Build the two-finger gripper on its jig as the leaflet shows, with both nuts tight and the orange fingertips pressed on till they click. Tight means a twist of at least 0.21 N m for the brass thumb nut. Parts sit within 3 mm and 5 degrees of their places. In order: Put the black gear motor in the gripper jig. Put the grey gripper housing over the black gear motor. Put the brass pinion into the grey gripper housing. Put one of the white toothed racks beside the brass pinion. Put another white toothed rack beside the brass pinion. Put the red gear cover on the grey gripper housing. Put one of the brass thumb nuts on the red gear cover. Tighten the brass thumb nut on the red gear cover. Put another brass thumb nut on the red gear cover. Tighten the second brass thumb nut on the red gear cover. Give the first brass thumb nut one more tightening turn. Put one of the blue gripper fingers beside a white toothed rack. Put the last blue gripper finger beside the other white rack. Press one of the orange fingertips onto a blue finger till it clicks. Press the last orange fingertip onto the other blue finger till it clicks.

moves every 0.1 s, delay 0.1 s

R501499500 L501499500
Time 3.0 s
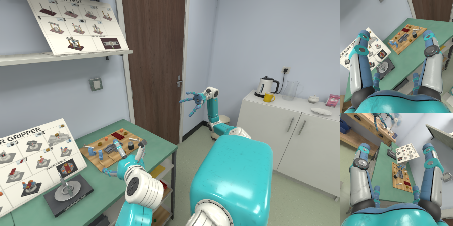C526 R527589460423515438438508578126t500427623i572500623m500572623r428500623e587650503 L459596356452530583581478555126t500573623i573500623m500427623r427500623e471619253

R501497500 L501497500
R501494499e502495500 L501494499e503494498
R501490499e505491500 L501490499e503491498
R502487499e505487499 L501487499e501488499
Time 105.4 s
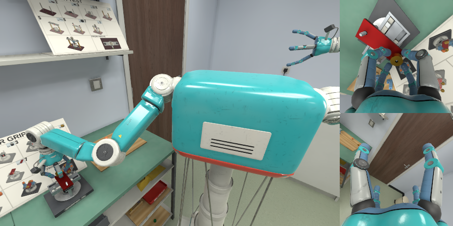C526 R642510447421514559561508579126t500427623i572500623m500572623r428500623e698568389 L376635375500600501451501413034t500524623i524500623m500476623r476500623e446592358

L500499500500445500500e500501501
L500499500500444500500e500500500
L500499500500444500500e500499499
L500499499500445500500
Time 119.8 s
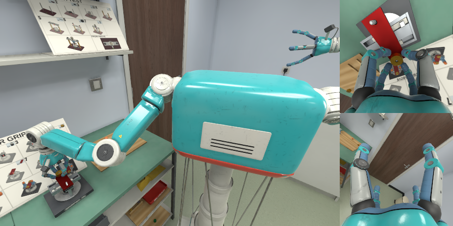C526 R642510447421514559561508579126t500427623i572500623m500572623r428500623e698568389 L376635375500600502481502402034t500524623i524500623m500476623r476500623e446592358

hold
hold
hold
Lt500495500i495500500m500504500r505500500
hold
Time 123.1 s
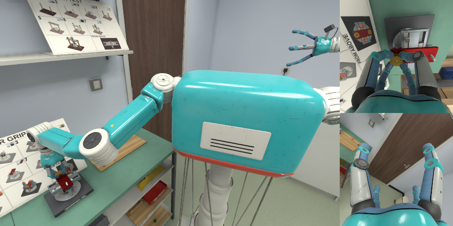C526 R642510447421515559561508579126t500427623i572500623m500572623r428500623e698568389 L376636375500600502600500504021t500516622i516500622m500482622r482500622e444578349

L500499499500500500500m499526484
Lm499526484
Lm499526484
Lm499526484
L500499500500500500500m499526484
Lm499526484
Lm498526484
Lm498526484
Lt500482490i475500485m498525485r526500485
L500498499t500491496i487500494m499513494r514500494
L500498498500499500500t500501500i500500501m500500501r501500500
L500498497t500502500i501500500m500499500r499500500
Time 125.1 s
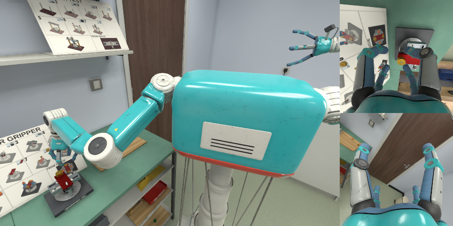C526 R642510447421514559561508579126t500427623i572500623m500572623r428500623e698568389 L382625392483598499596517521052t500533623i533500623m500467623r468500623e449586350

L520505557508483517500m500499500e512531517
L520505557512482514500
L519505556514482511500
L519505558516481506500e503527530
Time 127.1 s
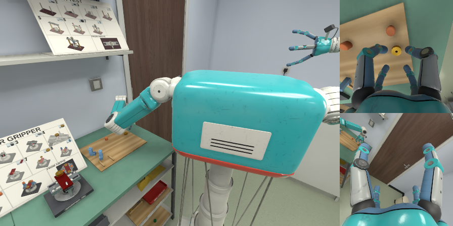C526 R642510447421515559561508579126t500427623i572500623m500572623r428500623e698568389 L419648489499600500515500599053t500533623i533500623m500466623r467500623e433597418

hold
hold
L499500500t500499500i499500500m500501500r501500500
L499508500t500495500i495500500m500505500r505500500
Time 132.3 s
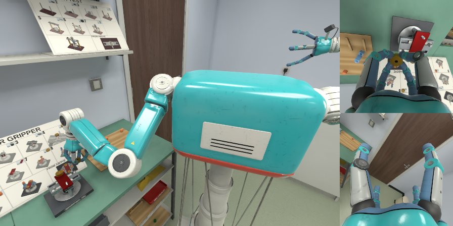C526 R642510447421514559561508579126t500427623i572500623m500572623r428500623e698568389 L394623378490599497535501406021t500517623i517500623m500482623r482500623e461595350

L493502460504477493500
L494508466502482495500
L496511479501488497500
L498513490500493498500
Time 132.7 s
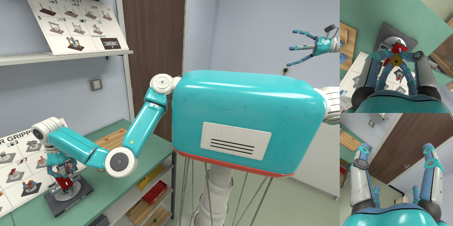C526 R642510447421514559561508579126t500427623i572500623m500572623r428500623e698568389 L391627364499600500561501420021t500517623i517500623m500482623r482500622e459593348

L499510497500497499500
L500504499500499500500
hold
hold
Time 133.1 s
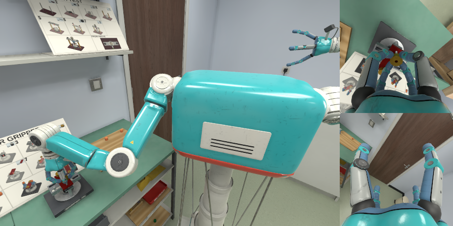C526 R642510447421514559561508579126t500427623i572500623m500572623r428500623e698568389 L391630363500600500563500422021t500517623i517500623m500482623r482500622e460594349

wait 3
L500500500
L500502500
L501503500
L501502500501500500500
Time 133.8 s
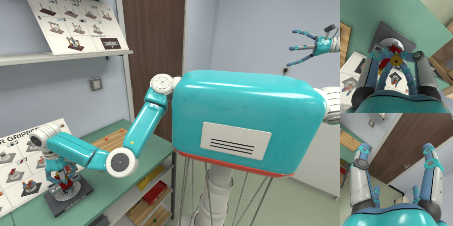C526 R642510447421514559561508579126t500427623i572500623m500572623r428500623e698568389 L391630363500600500563500422021t500517623i517500623m500482623r482500622e460594349

L501502500
L500503499
L500504500
L500503500
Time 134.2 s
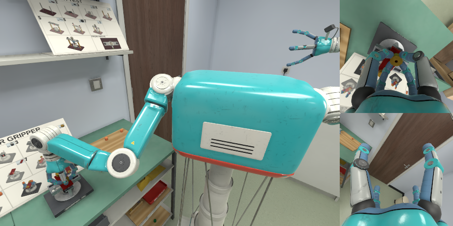C526 R642510447421514559561508579126t500427623i572500623m500572623r428500623e698568389 L391632362500600501563501422021t500517623i517500623m500482623r482500622e461595349

L500503500
L500503500i482501490r518501490
L500503500
L500503500
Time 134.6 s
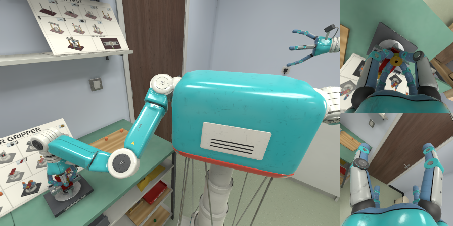C526 R642510447421514559561508579126t500427623i572500623m500572623r428500623e698568389 L391634363500600501563501422021t500517623i517500623m500482623r482500622e461595350

L500503500
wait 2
Lt500487494i482501491r519501490
hold
L500500500500512500500t500482490i475501486m500526484r525501485
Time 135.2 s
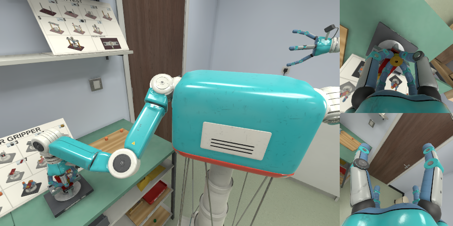C526 R642510447421514559561508579126t500427623i572500623m500572623r428500623e698568389 L391635363500600501563501422021t500517623i517500623m500482623r482500622e461596350

L500500500500534500500t500481489i474501484m500528482r526501484e501493493
L500500500500550500500i474501484r527501483
L500500500500555500500i474501484r527501483
L500500500500555500500e500485488
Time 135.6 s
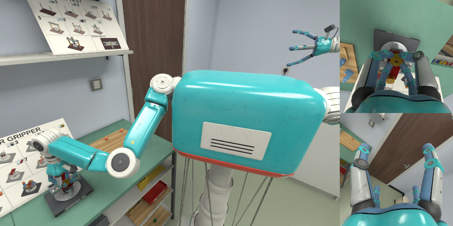C526 R642510447421514559561508579126t500427623i572500623m500572623r428500623e698568389 L391635363500600501513501401021t500517623i517500623m500482623r482500622e461590345

L500500500500554500500
L500500500500555500500
L501500500501555500500e500491494
L501500500501555500500t500481489i474501484r527501483e501499499
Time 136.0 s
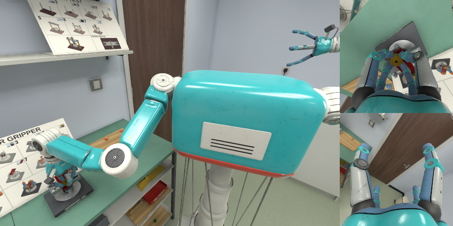C526 R642510447421514559561508579126t500427623i572500623m500572623r428500623e698568389 L391635363500600501436501424021t500517623i517500623m500482623r482500622e460584341

L501500500500555500500i474501484r527501483e501500499
L501500500500554500500i474501484r527501483e501499499
L501500500500554500500i474501484r527501483e501502501
L501500500500556500500i474501484r526501483e501501500
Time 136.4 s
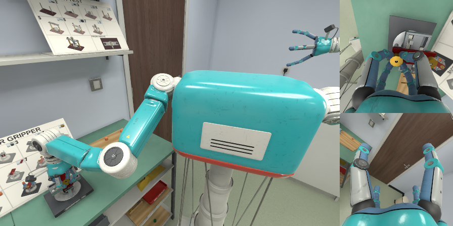C526 R642510447421514559561508579126t500427623i572500623m500572623r428500623e699568389 L391635363500600501400500496021t500517623i517500623m500483623r483500622e460584341

L501500500500555500500i474501484r526501483e501503501
L501500500500555500500i474501484r526501484e501500500
L501500499500554500500i474501484r526501484e501500500
L501500499500554500500i474501484r526501484e501501500
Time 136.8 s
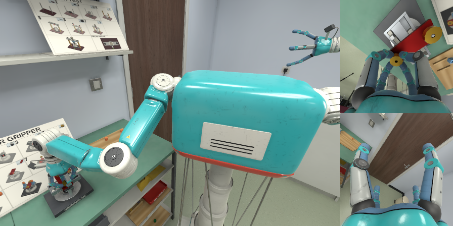C526 R642510447421515559561508579126t500427623i572500623m500572623r428500623e698568389 L391635363500600501431499572021t500517623i517500623m500483623r483500622e461584341

L501500499500554500500i474501484r526501484e501501500
L501500499500555500500i474502484r526501484e501503501
L501500499500555500500i474502484r526502484e500500500
L501499499500555500500i474502484r526502484e500500500
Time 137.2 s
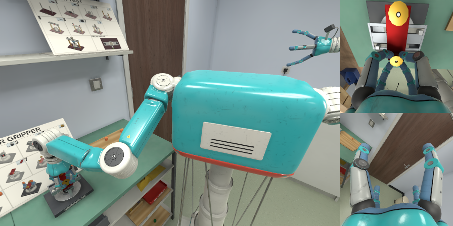C526 R642510447421514559561508579126t500427623i572500623m500572623r428500623e699568389 L391635363499600501506499600021t500517623i517500623m500482623r483500622e461584341

L501499499500555500500i474502484r526502484e500499500
L501500499500554500500i474502484r526502484e500501501
L500500499500554500500i473502484r526502484e500502501
L500499499500552500500i474502484r526502484e500502501
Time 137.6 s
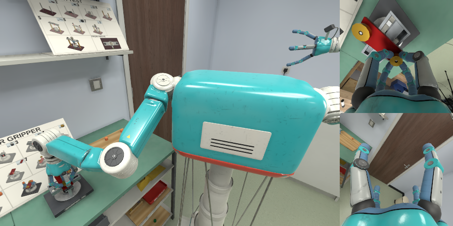C526 R642510447421514559561508579126t500427623i572500623m500572623r428500623e698568389 L391635363499600501578500563021t500517623i517500623m500482623r483500622e461585341

L500499499499547500500i474502484r526502484
L500500499499533500500i474502484r526502484
L500499499500515500500i473502484r526502484
Li474502484r526502484
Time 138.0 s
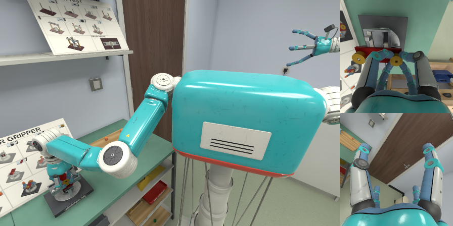C526 R642510447421514559561508579126t500427623i572500623m500572623r428500623e698568389 L391635363500600501600500508021t500517623i517500623m500482623r483500622e460582340

Li473502484r526502484
Li473502484r526502484
Lt500490495i486501493m500515492r514501493
Lt500501500i499500500m500501500r501500500
L500500499500499500500t500502500i501500500m500499500r499500500
Lt500502500i502500500m500498500r498500500
L500500500500487500500t500503500i503500500m500497500r497500500e501508504
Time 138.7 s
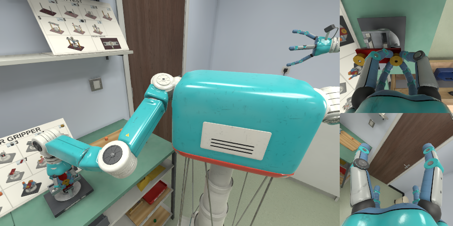C526 R642510447421514559561508579126t500427623i572500623m500572623r428500623e698568389 L391635363500600501600500508025t500519623i519500623m500480623r481500623e460582340

L500499500500465500500t500503500m500497500r496500500
L500499500500450500500i502500500r498500500e501515509
L500499500500445499500t500502500i502500500m500498500r498500500
L500499501500444499500e500517513
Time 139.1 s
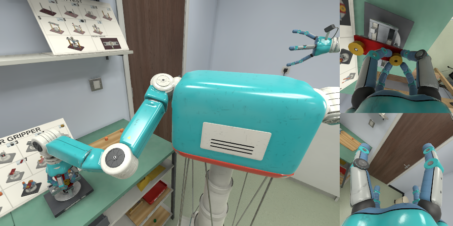C526 R642510447421514559561508579126t500427623i572500623m500572623r428500623e699568389 L392635362500600501580499560031t500522623i522500623m500478623r478500623e461588343

L499498500500445500500
L500499500500445500500t500501500i501500500m500499500r499500501e501516513
L500499500499444500500
L500499501499444500500r499500500e499509508
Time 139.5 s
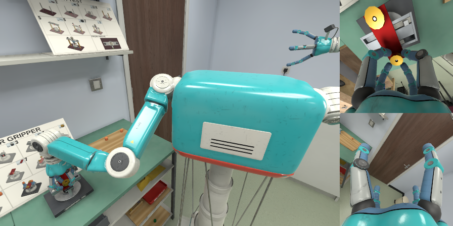C526 R642510447421514559561508579126t500427623i572500623m500572623r428500623e699568389 L392635362500600502509498600034t500524623i523500623m500476623r477500623e461595349

L500499500500444500500e500502502
L500499500500445500500e500501502
L500499500500444499500e500501502
L500499500500445500500e499500500
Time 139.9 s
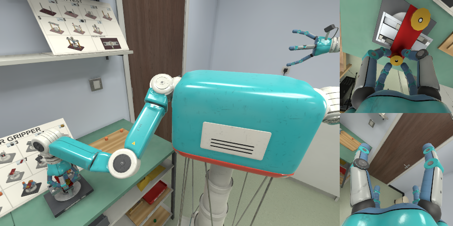C526 R642510447421514559561508579126t500427623i572500623m500572623r428500623e698568389 L392635363500600501431499572034t500524623i524500623m500476623r476500623e461596350

L500499500500445500500e500501500
L500499500500444500500e500500500
L500499500500444499500e500499499
L500499500500445499500e500498498
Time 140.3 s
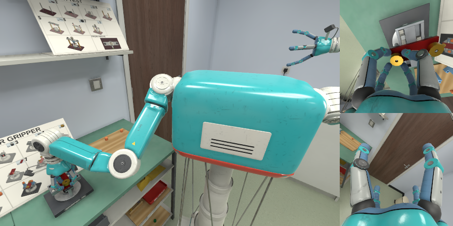C526 R642510447421514559561508579126t500427623i572500623m500572623r428500623e698568389 L392635363500600501400500496034t500524623i524500623m500476623r476500623e461596350

L500499500500445500500e500500500
L500498500500445500500e500502502
L500499500500444500500e500501501
L500499500500444500500e500500500
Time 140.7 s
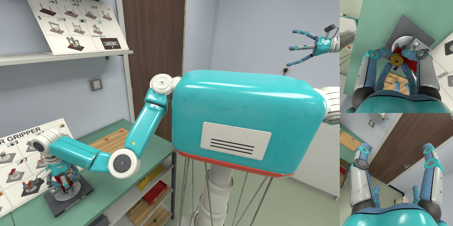C526 R642510447421514559561508579126t500427623i572500623m500572623r428500623e698568389 L392635363500600501436501423034t500524623i524500623m500476623r476500623e461596350

L500499499500445499500e499501501
L500499500500444499500e499501501
L500499500500444500500e500498498
L500499500500444500500
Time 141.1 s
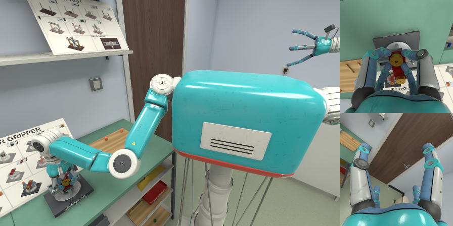C526 R642510447421514559561508579126t500427623i572500623m500572623r428500623e698568389 L391635363500600501516501401034t500524623i524500623m500476623r476500623e461596350

L500499500500444500500
L500499501500457499500
L499499500500480499500
L500499500500495500500
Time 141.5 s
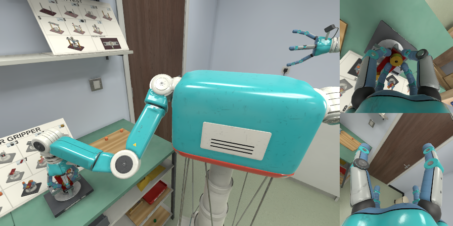C526 R642510447421515559561508579126t500427623i572500623m500572623r428500623e698568389 L392635363500600501575501434034t500524623i524500623m500476623r476500623e461599354

hold
hold
L499499500500501500500t500495500i494500500m500505500r504500500
hold
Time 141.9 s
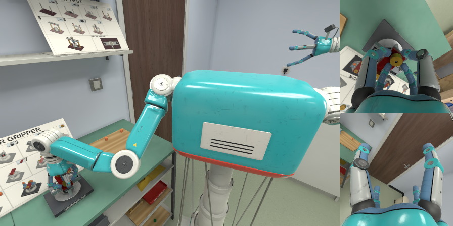C526 R642510447421514559561508579126t500427623i572500623m500572623r428500623e698568389 L392635363500600501576501436034t500524623i524500623m500476623r476500623e461599354

L500499499500501500500t500495500i494500500m500506500r504500500
L500499499500505500500t500495500i494500499m500506499r504500500
L500499500500524500500t500501500i499500499m500501499r504500500
L500500500500544500500t500497498i493500497m500506497r504500498
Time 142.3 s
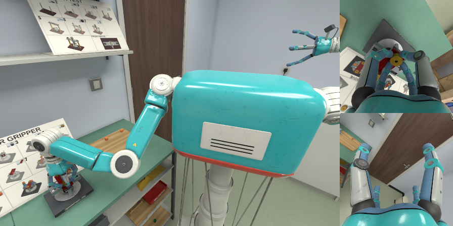C526 R642510447421514559561508579126t500427623i572500623m500572623r428500623e698568389 L391635363500600501571501429025t500519624i519500624m500481624r480500623e461598352

L500500499500553500500t500488494i483500491m500517492r515500492e502486486
L500499499500554500500t500484492i478500488m500521489r520500489
L500499500500554500500i477500487m500522488r520500489
L500498500501554501500i478500488e501486488
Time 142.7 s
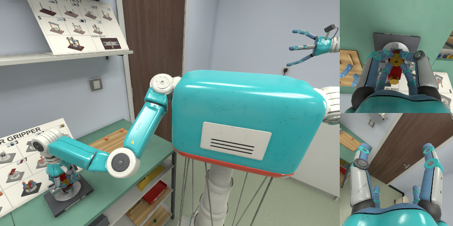C526 R642510447421514559561508579126t500427623i572500623m500572623r428500623e698568389 L391635363500600501499501400021t500517622i517500623m500482623r482500622e461591345

L500498500501554501500t500487493i480500489m500520489r518500490
L500498500500555500500
L500498500500555500500m500520490e498485491
L500498500500555500500e500496497
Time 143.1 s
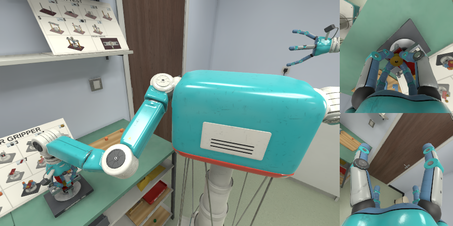C526 R642510447421514559561508579126t500427623i572500623m500572623r428500623e698568389 L391635363500600501425501433021t500517622i517500623m500482623r482500622e461584341

L500498500500555501500e501500499
L501498500500555500500e501501500
L501498500500555500500e501502501
L501498500500554500500t500485492i479500488m500521488r520500489e500500500
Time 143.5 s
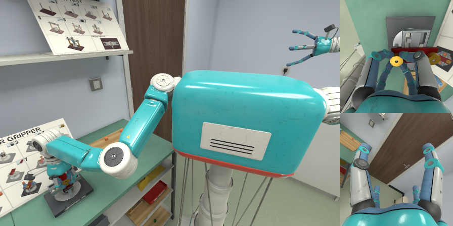C526 R642510447421514559561508579126t500427623i572500623m500572623r428500623e699568389 L391635362500600501401500511021t500518622i517500623m500483623r482500622e461585341

L501498500500555500500t500486493i480500489m500519489r518500490e501499499
L501498500500554500500t500484492i477500488m500522488r521500489e500498499
L501498500501555500500t500482490i475500485m500524485r523500486e501501501
L501498500501555500500t500481488i472501482m500527483r526501484e500499499
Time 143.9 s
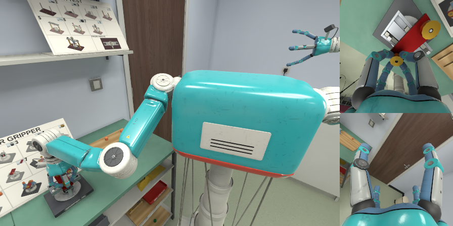C526 R642510447421515559561508579126t500427623i572500623m500572623r428500623e698568389 L391635363500600501441499581021t500517623i517500623m500483623r482500622e461584341

L501498500500555500500t500481489e500500499
L501498500500555500500r525501484e500500500
L501498499500555500500i472501482r525501484e501500500
L501498499500555500500e501501501
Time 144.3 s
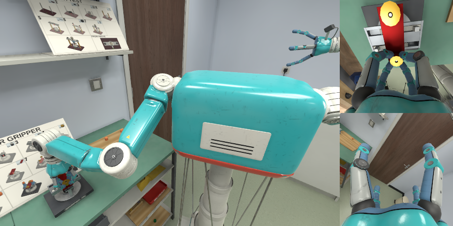C526 R642510447421515559561508579126t500427623i572500623m500572623r428500623e699568389 L391635363500600501520499598021t500517622i517500623m500483623r482500622e461584341

L501498499500554500500e500500500
L501498499500554500500e500499499
L501498499500555500500e500498498
L501498499500551500500
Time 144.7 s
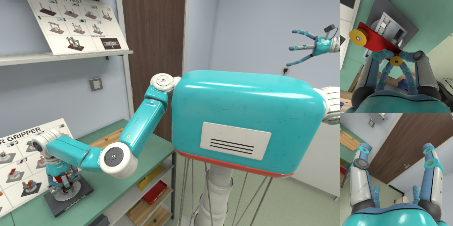C526 R642510447421514559561508579126t500427623i572500623m500572623r428500623e698568389 L391635363500600501586500551021t500517622i517500623m500483623r482500622e461584341

L501498499500533500500
L501498499500514500500
hold
hold
